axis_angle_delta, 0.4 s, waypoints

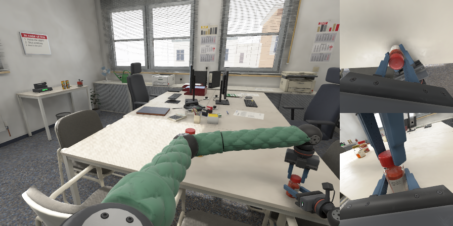R 871 426 41, 26 95 -17, 96 -27 0, 42. L 869 419 100, 0 0 -100, 48 -88 0, 38. Camera 103 90 613, 40 86 -32, 91 -42 -1

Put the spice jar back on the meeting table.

right position: -0.1 0.0 0.0; rotation: -0.03 0.63 0.78 0.4; gripper: 3.3
left position: 0.0 0.1 -0.2; rotation: 0.00 -0.01 -1.00 9.4; gripper: 2.8
